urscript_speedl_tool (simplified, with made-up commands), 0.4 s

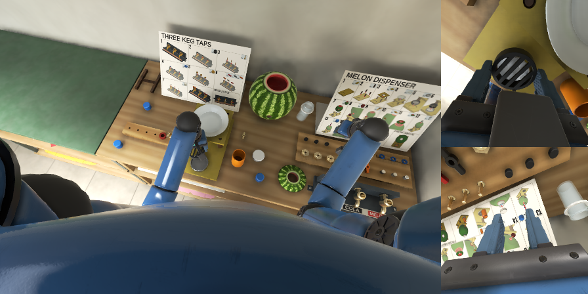R 495 714 382, 20 88 44, -88 -3 47, 36. L -102 774 328, 0 100 0, 96 0 26, 69. Base. Camera 864, 0 91 41, 100 0 0

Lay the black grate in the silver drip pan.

right: speedl(in_tool([0.000, 0.000, 0.000, 0.00, 0.00, 0.00]), a=5)
right: rq_move(158)
left: speedl(in_tool([-0.074, 0.001, 0.048, 0.00, 0.00, 0.00]), a=5)
left: rq_move(79)
set_base([0.000, 0.000, 0.000])
